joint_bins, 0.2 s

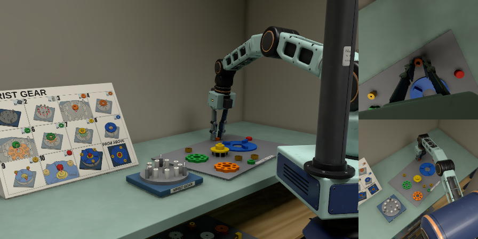R joints -9 70 8 41 -6 61 -13, 744 157 32, 14 7 -99, 44 -90 0, 25. Torso joints 381. Base. Camera -691 492 386, 97 -12 -19, -12 -99 0

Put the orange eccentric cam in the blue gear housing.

128 128 128 128 128 128 128 35 128 128 128 128
